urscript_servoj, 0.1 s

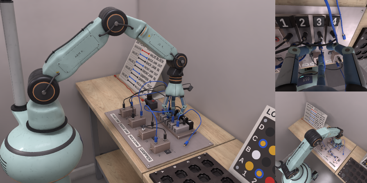R joints 17 42 85 -12 56 119, 507 -211 94, -16 -15 -98, -62 -75 22, 32, tips 0 -23 146, 22 12 145, -20 12 146. Torso joints 318. Camera -279 -1015 755, 53 73 -44, 81 -59 -2
servoj([0.3052, 0.7398, 1.4785, -0.2056, 0.9747, 2.0854])
rq_move(198)
set_thumb([0.000, -0.023, 0.146])
set_index([0.022, 0.012, 0.145])
set_middle([-0.020, 0.012, 0.146])
set_torso([0.318])

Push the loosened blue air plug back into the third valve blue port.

servoj([0.3112, 0.7333, 1.4910, -0.1911, 0.9553, 2.0728])
set_thumb([0.000, -0.021, 0.147])
set_index([0.025, 0.014, 0.145])
set_middle([-0.018, 0.011, 0.147])
